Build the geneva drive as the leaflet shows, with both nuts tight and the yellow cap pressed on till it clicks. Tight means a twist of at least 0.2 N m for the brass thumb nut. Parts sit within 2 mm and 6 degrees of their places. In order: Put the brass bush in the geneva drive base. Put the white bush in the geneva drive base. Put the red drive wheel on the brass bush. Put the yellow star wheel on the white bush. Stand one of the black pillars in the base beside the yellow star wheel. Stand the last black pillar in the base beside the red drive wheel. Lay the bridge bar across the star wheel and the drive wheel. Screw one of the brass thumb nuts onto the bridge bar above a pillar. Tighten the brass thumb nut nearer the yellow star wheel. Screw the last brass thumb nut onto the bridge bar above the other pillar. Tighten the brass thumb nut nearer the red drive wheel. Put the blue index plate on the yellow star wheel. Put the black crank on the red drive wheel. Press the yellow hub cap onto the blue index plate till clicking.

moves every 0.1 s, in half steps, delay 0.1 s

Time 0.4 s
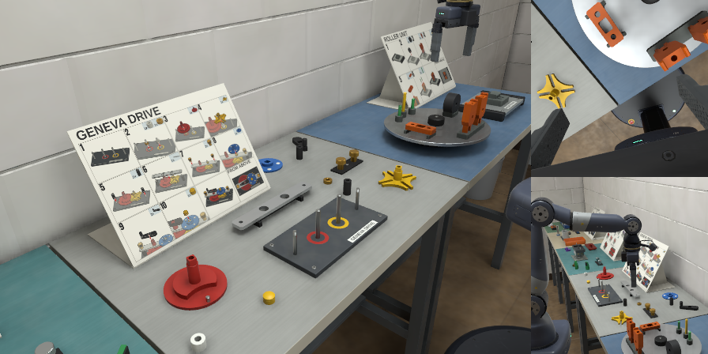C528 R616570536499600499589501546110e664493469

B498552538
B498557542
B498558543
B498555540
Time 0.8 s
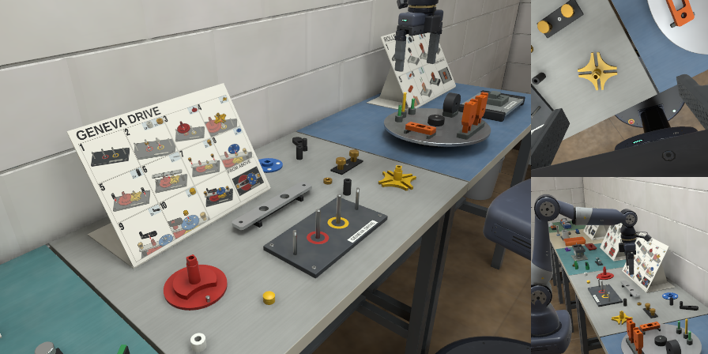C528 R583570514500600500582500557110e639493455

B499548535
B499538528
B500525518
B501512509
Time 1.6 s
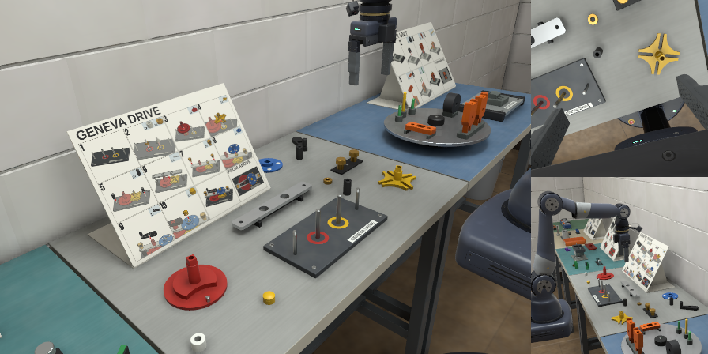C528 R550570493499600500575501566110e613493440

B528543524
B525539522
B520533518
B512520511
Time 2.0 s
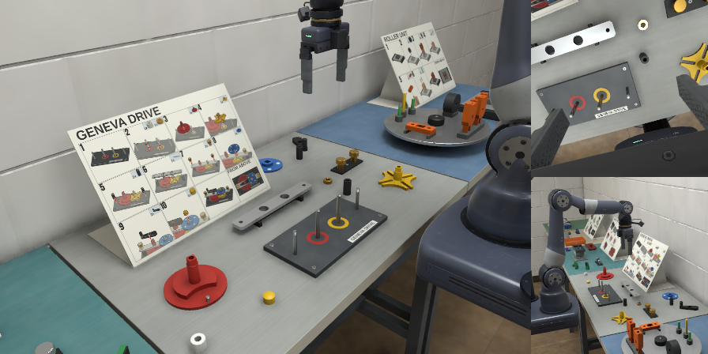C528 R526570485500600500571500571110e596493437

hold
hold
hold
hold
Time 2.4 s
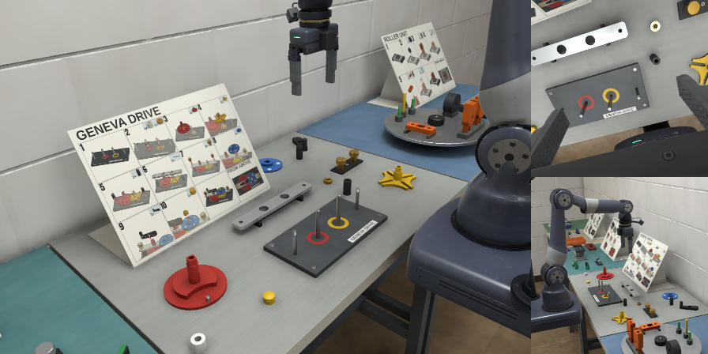C528 R523570483500600500570500571110e590493435

R506522508500500500460
R514548518500500500460
R517574530500500500460
R521594536500500500460
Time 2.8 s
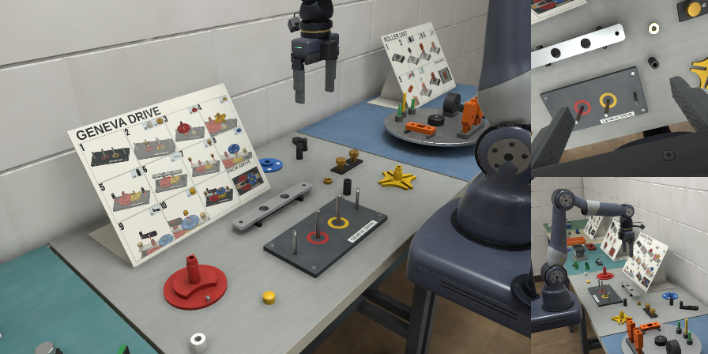C528 R525580487500600500570500571089e587494438

R525604538500500500460
R527608541502500500464
R525610542
R523606540
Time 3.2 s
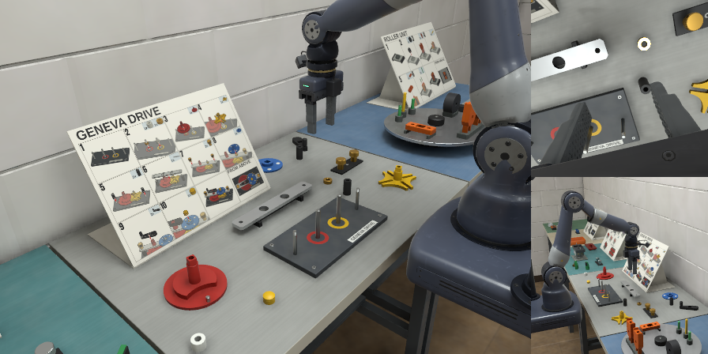C528 R529601494500600500570500571057e582497445

R525608536
R521600532
R517588526
R514578520
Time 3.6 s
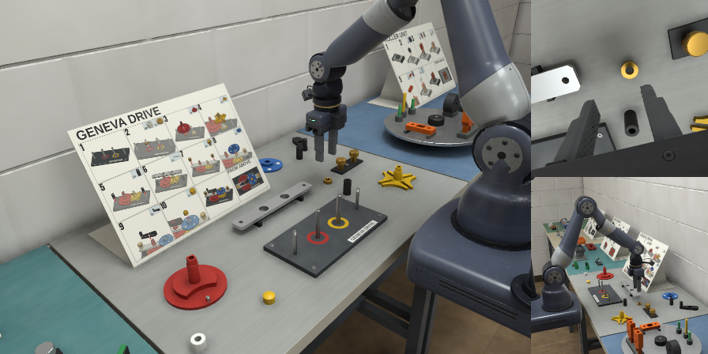C528 R534626503500600500570500571044e573506460

R508556510
R504538504
R502518500
R502506500
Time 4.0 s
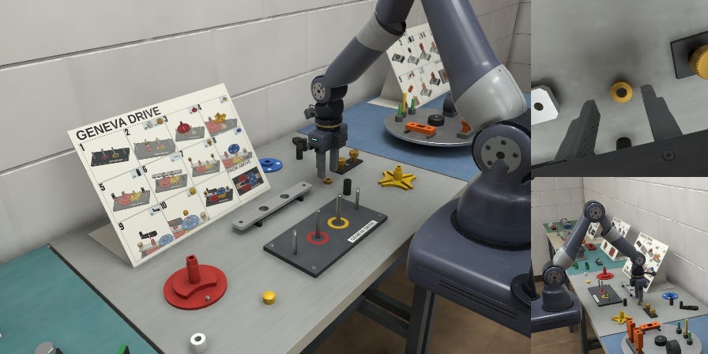C528 R535635505500600500570500571044e569510466

hold
hold
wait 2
R502496500
hold
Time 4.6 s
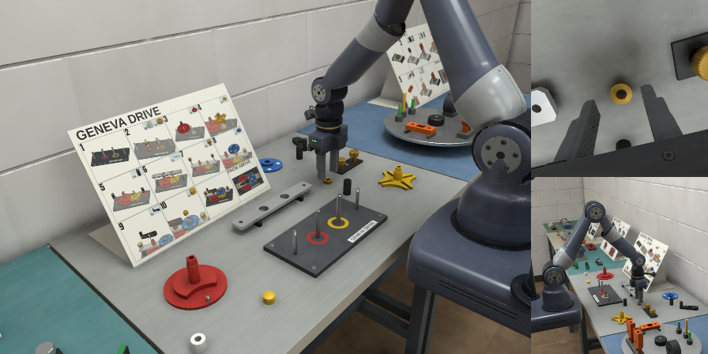C528 R535635505500600500570500571044e569510466

hold
hold
R504514500
R504526500
R502526500
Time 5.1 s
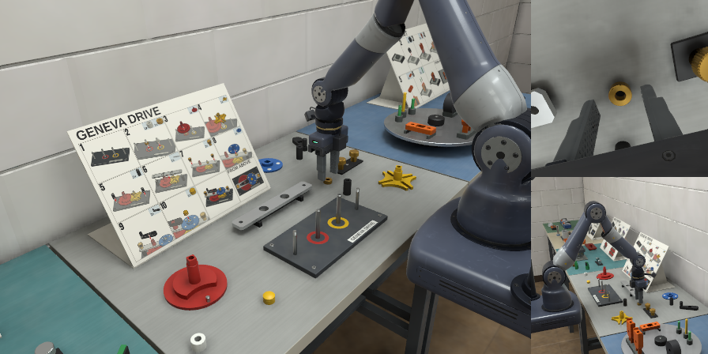C528 R535638505500600500570500571044e568511467

R502520500
R502510500
hold
hold
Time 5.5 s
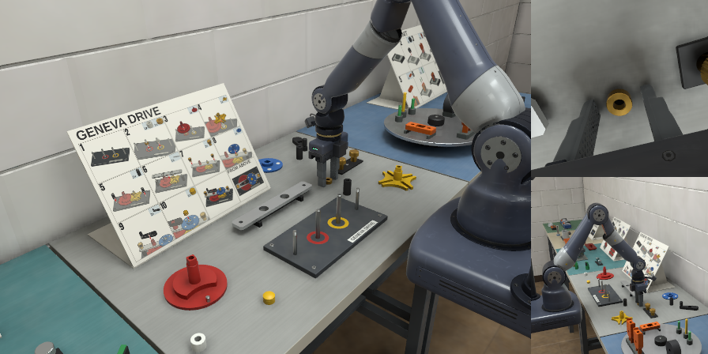C528 R535641505500600500570500571044e567513469

R500498500500500500460
R500498500500500500460
R502500500500500500460
hold
hold
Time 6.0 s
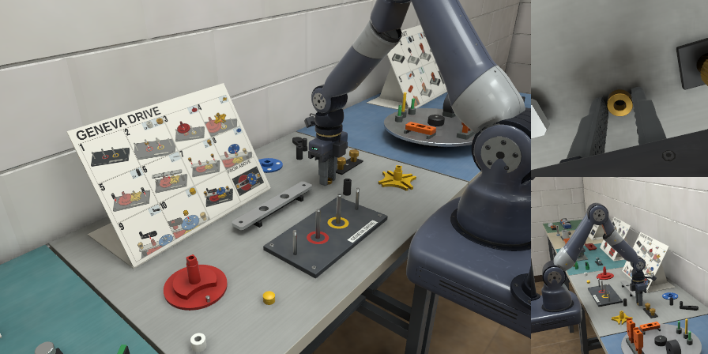C528 R535641505500600500570500571023e567513469

hold
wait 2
R500476494
R498452484
R491436458
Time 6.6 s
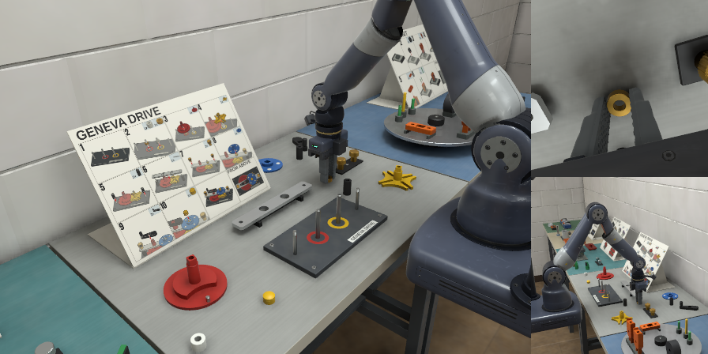C528 R535637504500600500570500571022e568512467

R483434430
R480440408
R478452398
R476462394
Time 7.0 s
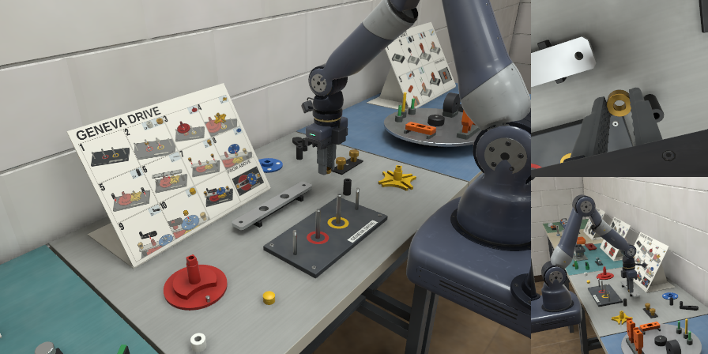C528 R531624488501600501570499571022e573503453

R474464389
R474468389
R474470391
R474474391
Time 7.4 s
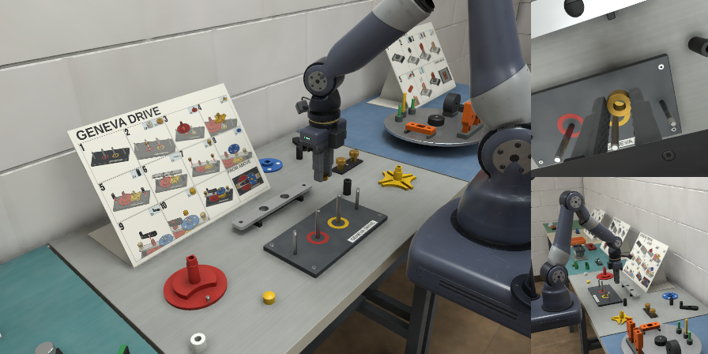C528 R526617464501600501570499571022e577497439

R476480396498500502500
R480490412
R483500426
R489516454
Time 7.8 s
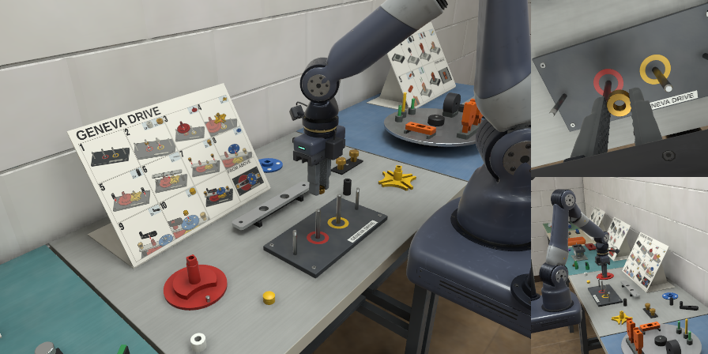C528 R521614443500600501570499571022e580495430

R494524478
R498518494
hold
R502500502
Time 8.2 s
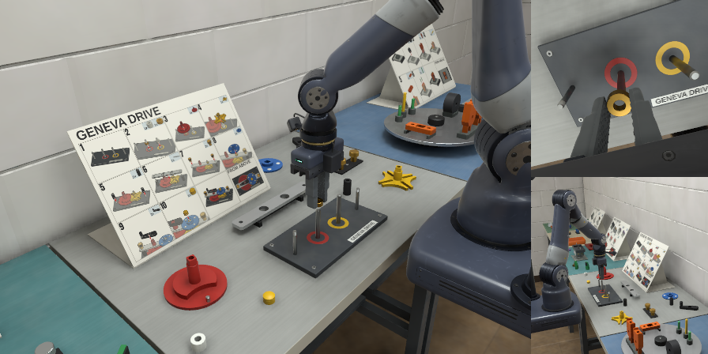C528 R520617438500600500570500571022e576496428

hold
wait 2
R502500500
R504506502
R506510502
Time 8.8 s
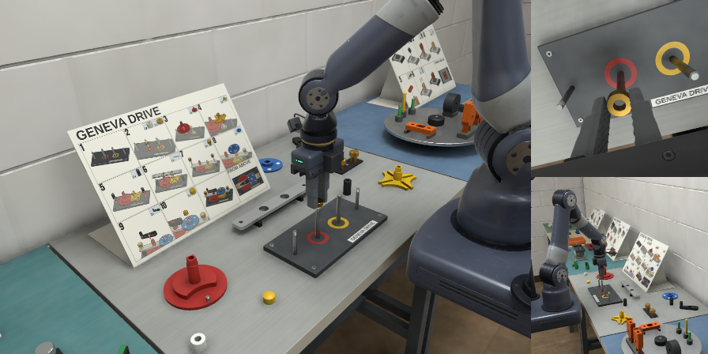C528 R520618438500600500570500571022e576496429

R504510502
R502508500
R502510500
R502508500
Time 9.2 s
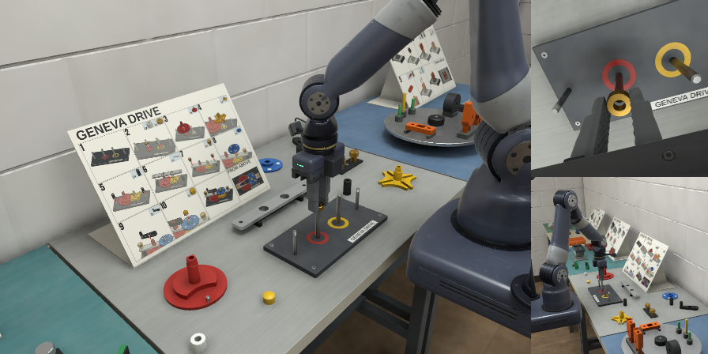C528 R520620438500600500570500571022e574497429

hold
hold
hold
R502516502
R502534500
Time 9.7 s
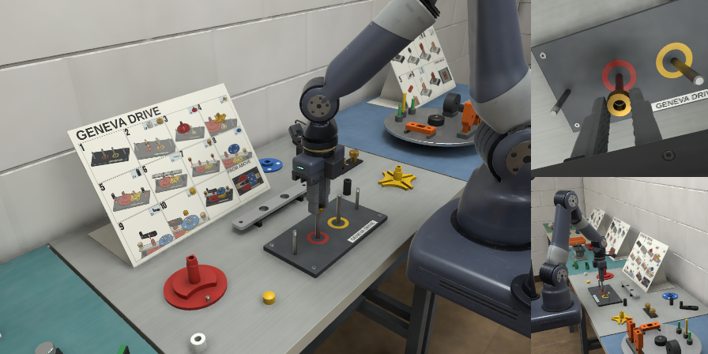C528 R520621438500600500570500571022e574497429

R502544500
R502544500
R500546502
R500542502
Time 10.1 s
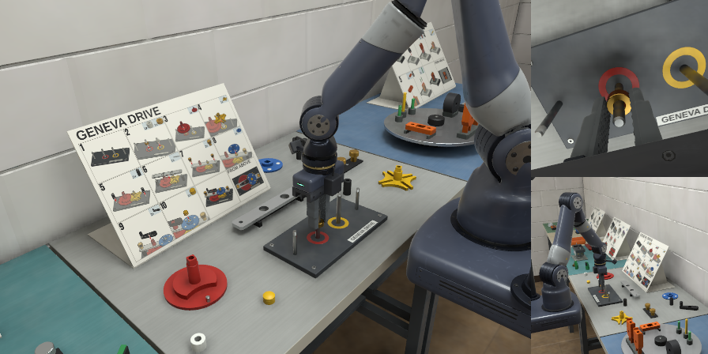C528 R521631438500600500570500571022e566500430

R502534500
R502522500
R502510500
hold
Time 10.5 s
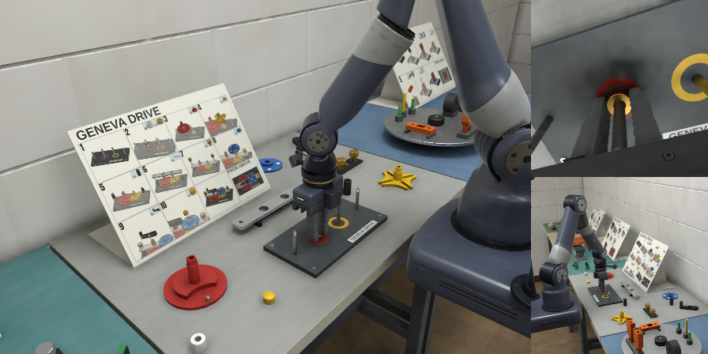C528 R520638438500600500570500571022e559504432

hold
R502500500500500500514
hold
hold
R502498502
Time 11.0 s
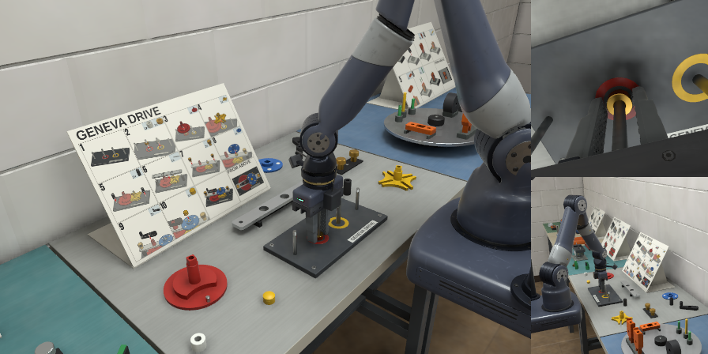C528 R520638438500600500570500571033e559504432

hold
hold
hold
R502472500
R502442500500500500508
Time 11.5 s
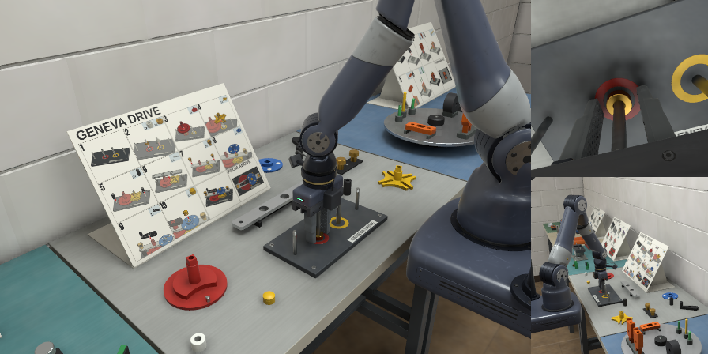C528 R520638438500600500570500571036e559504432

R500414498
R494400492
R469422461
R439458429
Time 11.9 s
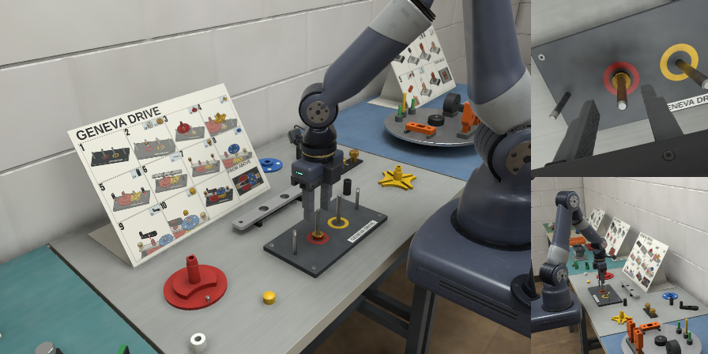C528 R519618436500600500570500571044e574497427

R422484408
R420500404
R422508406
R422510406
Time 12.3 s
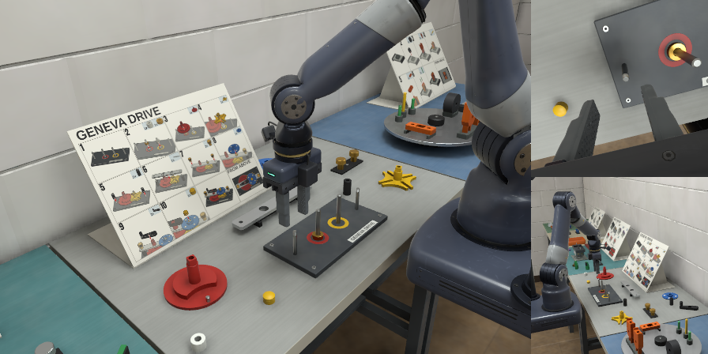C528 R503616417501600501570499571044e563501420

R420512404
R422512408
R424514409
R424516409
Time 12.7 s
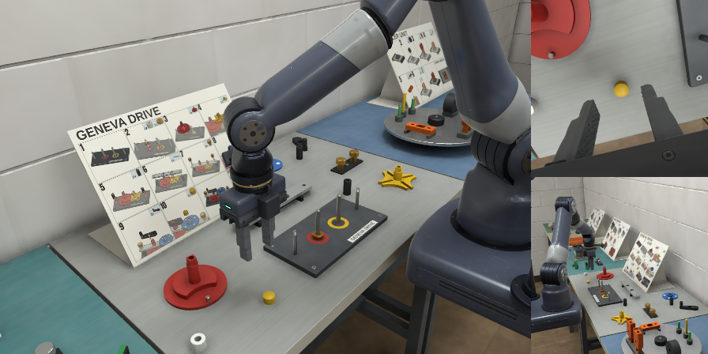C528 R485618396501600501570499571044e550511410

R424522411
R428530417
R441542431
R459548449
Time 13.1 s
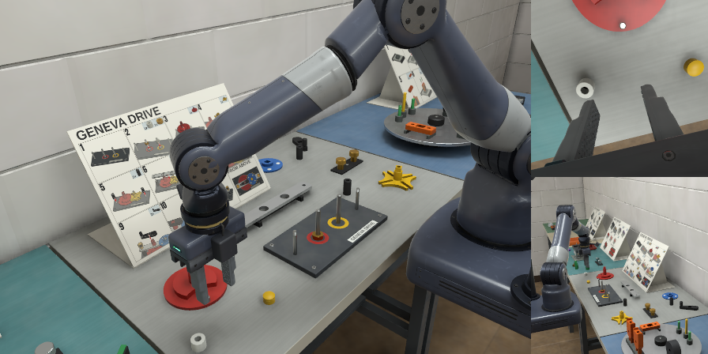C528 R469624376501600501570499571044e538526400

R479546474
R492538492
R500520500
R502506500
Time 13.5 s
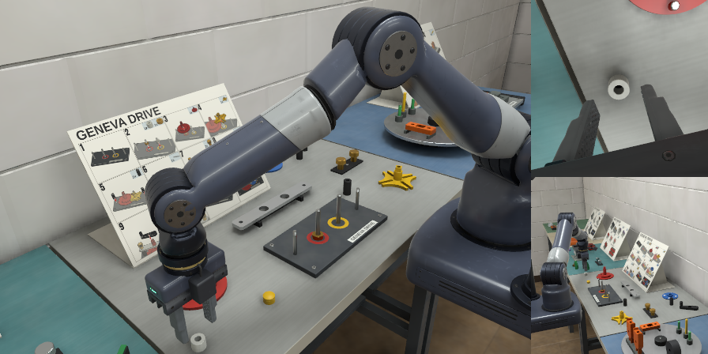C528 R465632371501600500570499571044e534532397

hold
hold
R502516504
R500532504
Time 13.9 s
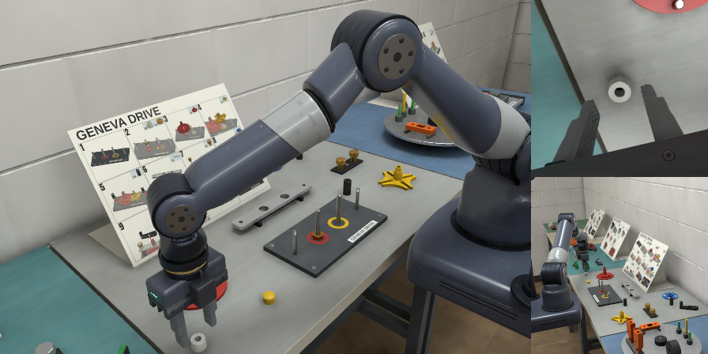C528 R465635371500600500570500571044e533533397

R500532502
R502524502
R502512502
hold
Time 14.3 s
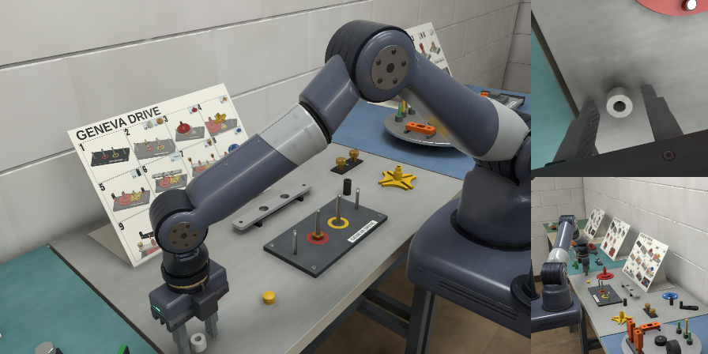C528 R465640371501600500570500571044e531536397

R502498500
R502498500500500502460
R502498500500500502460
R502498500500500500460
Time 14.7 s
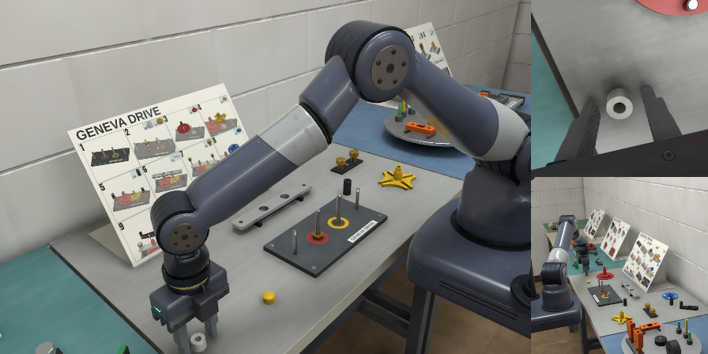C528 R465640371500600500570500571038e531536397

R502500502500500500466
hold
hold
R502498500
hold
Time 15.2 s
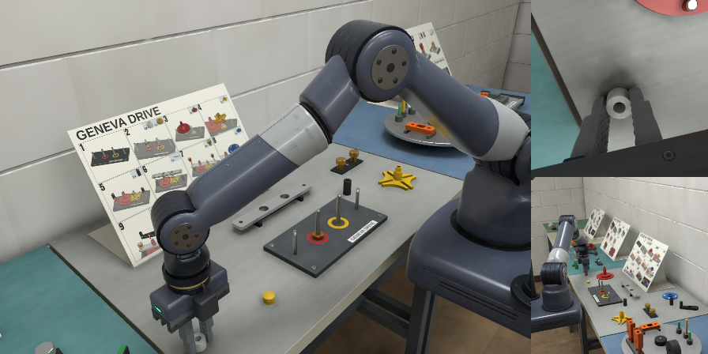C528 R465640371500600500570500571023e532536397

hold
R506474506
R514448516
R537436541
R561438567
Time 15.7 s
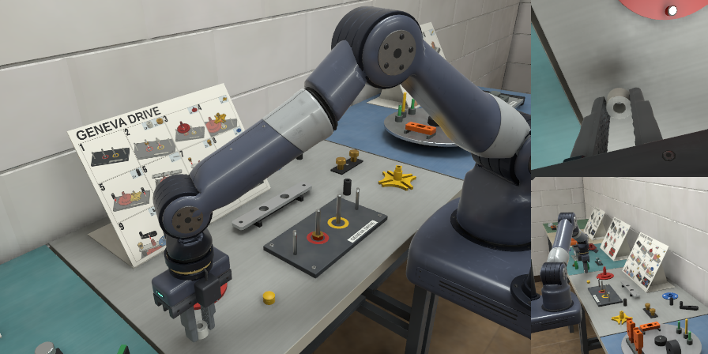C528 R467633374499600500570500571023e534532398

R574448585
R580462590
R582472592
R582476594
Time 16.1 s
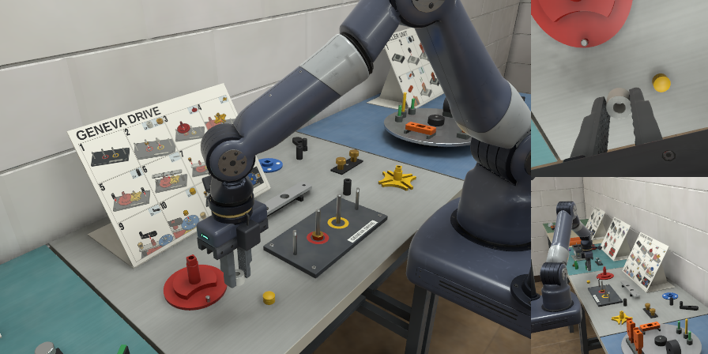C528 R483623392499600500570501571023e547514408

R584476594
R584476594
R584478596
R584478596
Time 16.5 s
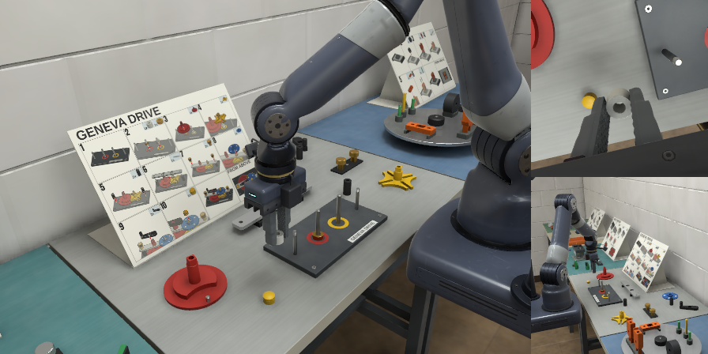C528 R501618413499600500570501571023e561503418

R584476596
R584478596
R582482594
R580486592
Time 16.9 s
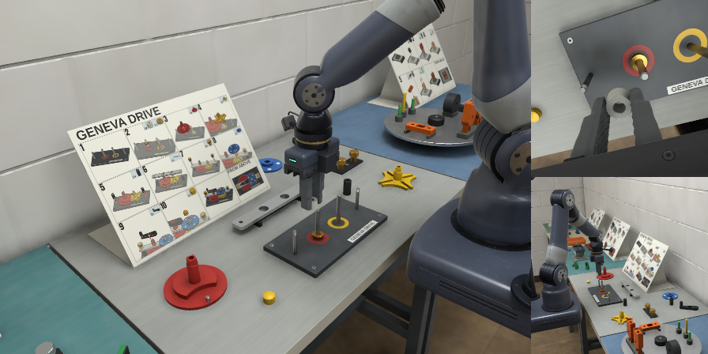C528 R518614434499600500570501571023e577496426

R572496581
R559506567
R537518545
R518526522500500498500
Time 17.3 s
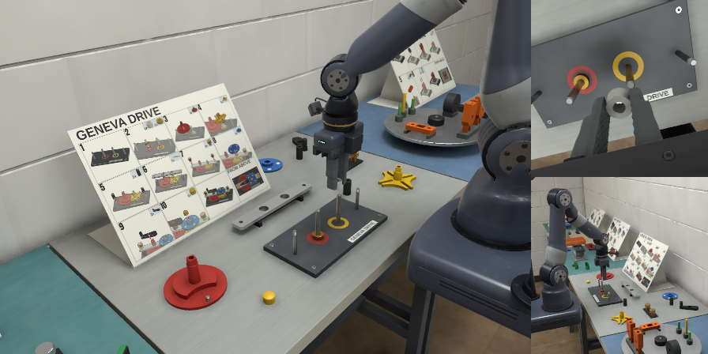C528 R532614450499600500570501571023e587493430

R506520508
hold
hold
hold
R500502500
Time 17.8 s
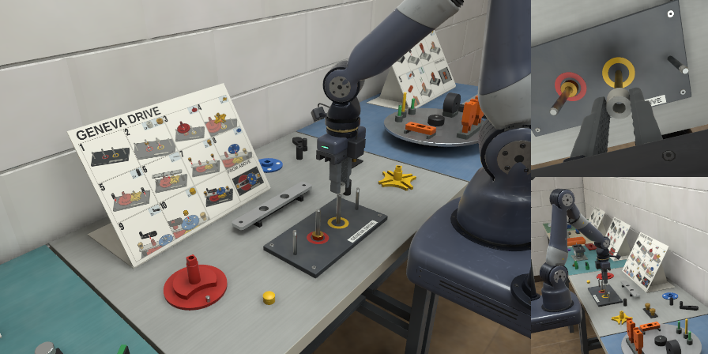C528 R534617452500600500570500571023e584494432

R500506500
R500508500
R500510500
R502510500
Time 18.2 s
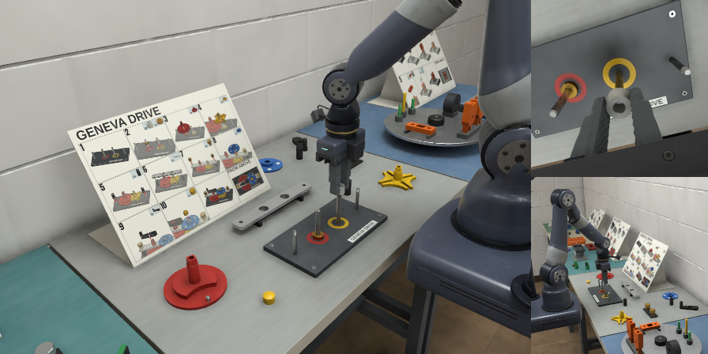C528 R533618452500600500570500571023e583494432

R502510500
hold
hold
hold
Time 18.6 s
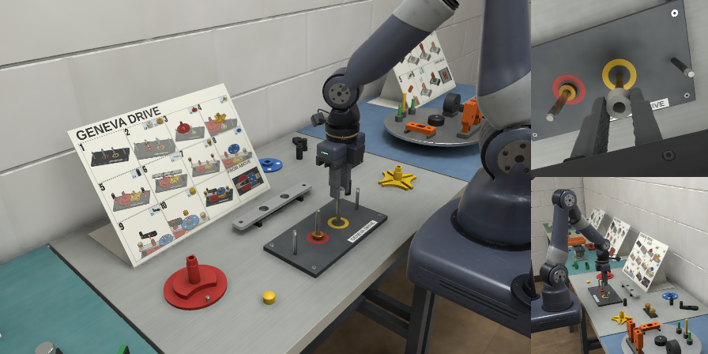C528 R534620451500600500570500571023e582495433

R500518502
R500536500
R500544500
R500544502
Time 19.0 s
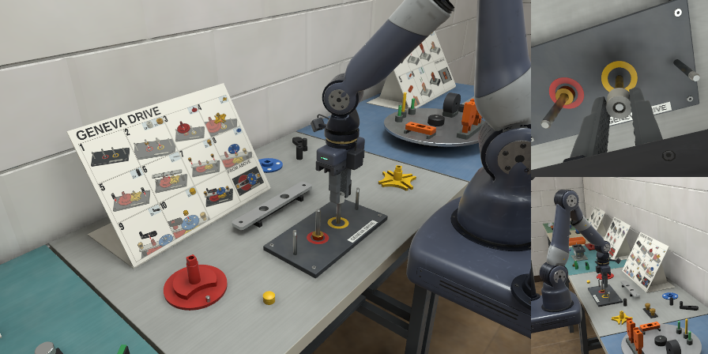C528 R534625451500600500570500571023e576497435

R500546502
R500542502
R500534502
R500522500
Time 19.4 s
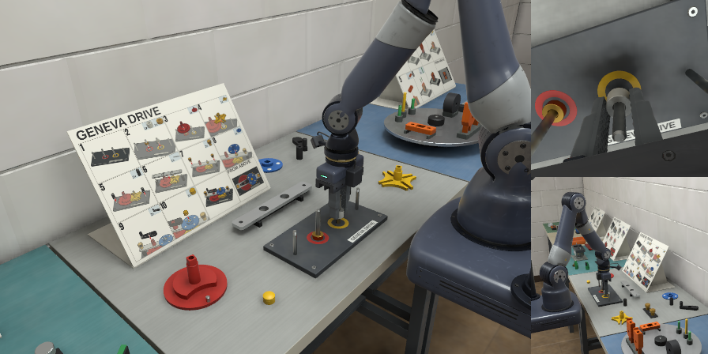C528 R534635452500600500570500571023e567501439

R500510500
hold
hold
R500500502500500500513
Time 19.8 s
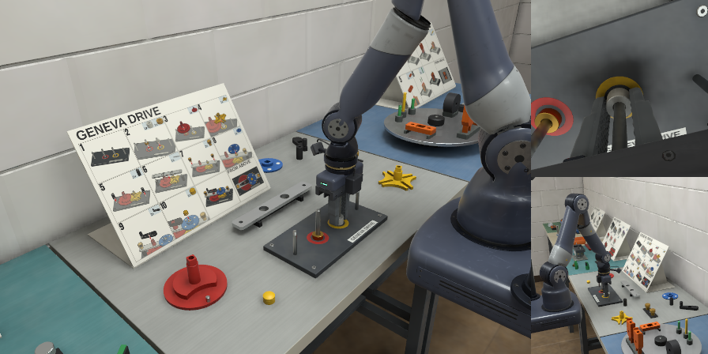C528 R534637451500600500570500571023e566502439

hold
R502500500
hold
hold
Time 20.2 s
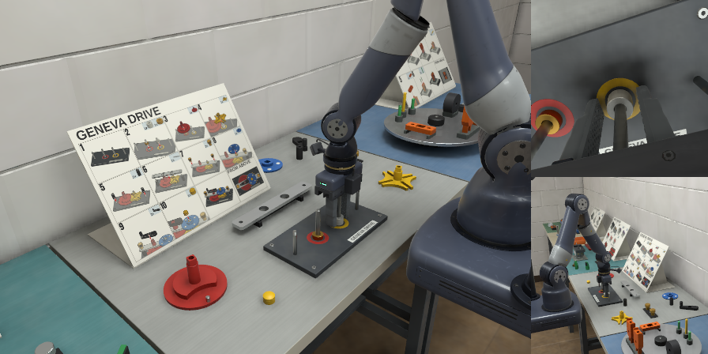C528 R533637452500600500570500571036e566502439

hold
R502474500
R502444500500500500506
R500414500
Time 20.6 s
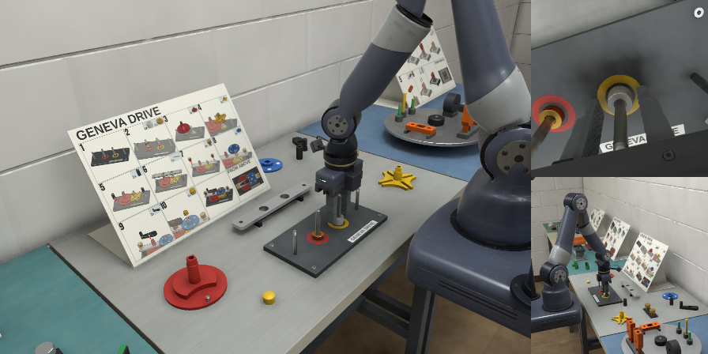C528 R533634452500600500570500571037e568501439

R492400496500498500500
R460420475500482500500
R423450455500464500500
R401472444500452498500
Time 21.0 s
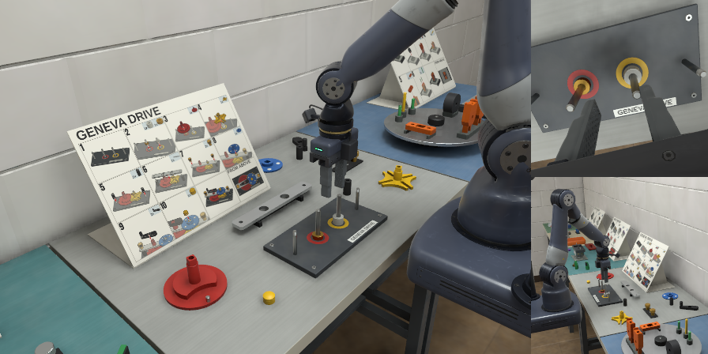C528 R524615446500600500560500580042e581495430

R399486440500446498500
R399494440500442500500
R395498438498440500500
R397498440498442500500
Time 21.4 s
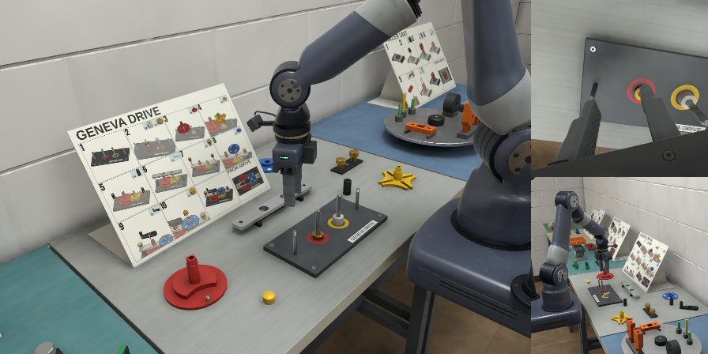C528 R505612434501600501526499597042e570498428

R399498440498444502500
R399500440498444502500
R399500440500444500500
R399504442500444502500
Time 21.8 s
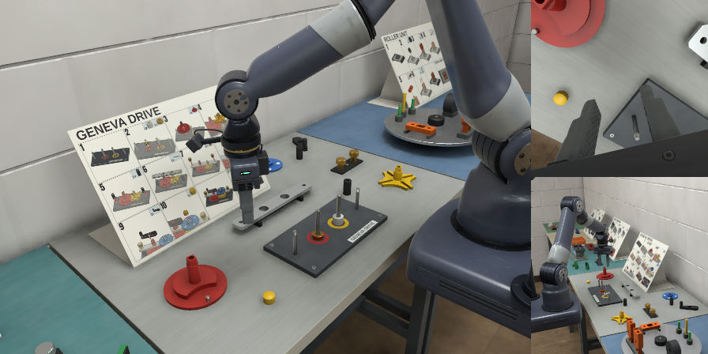C528 R479612418501600500477500597042e550510422

R405508444500446502500
R419516452500458502500
R437524463498472502500
R462528479498484500500
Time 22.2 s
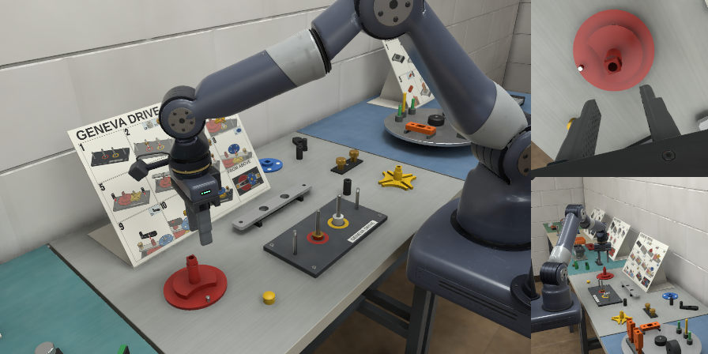C528 R462615408500600500449500586042e540519417

R486528492
R500518498500500502500
hold
hold
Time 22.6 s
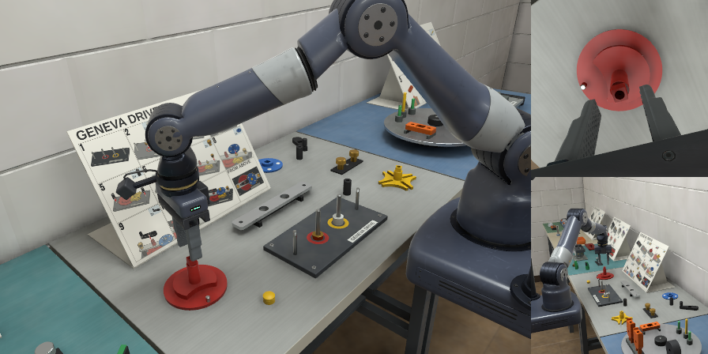C528 R459620406500600500445500584042e534525416

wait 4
R502498502
hold
hold
hold
R504518500
R504540498
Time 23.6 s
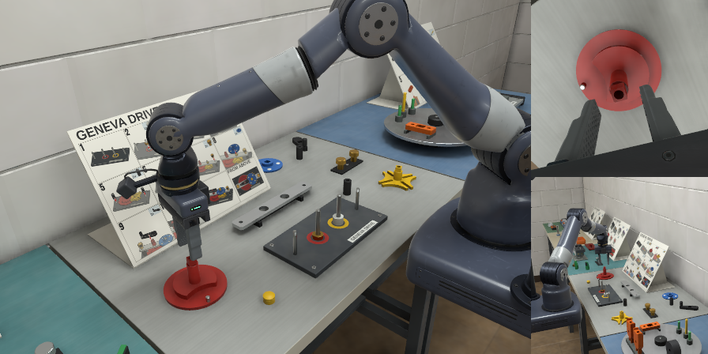C528 R459620407500600500445500584042e535525416

R504552498
R502550500
R502540502
R502528502
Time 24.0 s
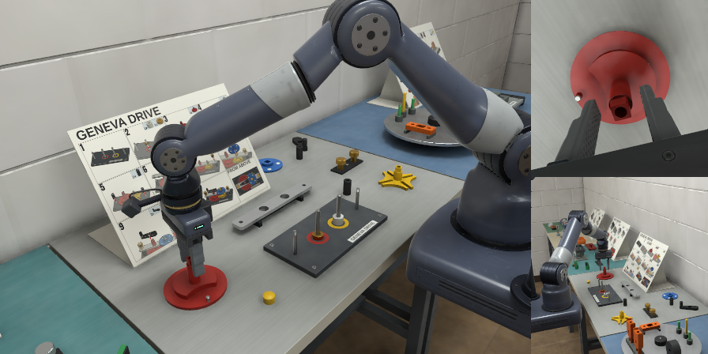C528 R459632406500600500445500584042e531530415

R502512500
hold
R502498500
R502498500500500500460
